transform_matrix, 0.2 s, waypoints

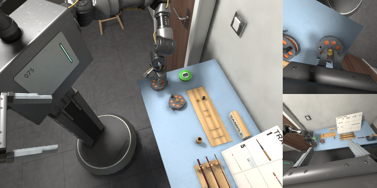R 366 -160 629, 54 61 -58, 75 -66 -1, 110. L 349 374 50, 0 0 -100, -82 57 0, 17. Base. Camera 643 -173 999, -31 39 -87, 87 49 -9
right matrix: 0.391 0.748 0.536 0.366 0.432 -0.664 0.611 -0.160 0.813 -0.007 -0.583 0.629; gripper: 0.110
left matrix: -0.567 -0.824 0.002 0.349 -0.824 0.567 -0.001 0.374 0.000 -0.003 -1.000 0.050; gripper: 0.017
base: 0.000 0.000 0.000

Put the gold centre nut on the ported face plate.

right matrix: 0.391 0.748 0.536 0.366 0.432 -0.663 0.611 -0.159 0.813 -0.007 -0.583 0.630
left matrix: -0.576 -0.817 0.003 0.348 -0.817 0.576 0.000 0.375 -0.001 -0.003 -1.000 0.049; gripper: 0.000
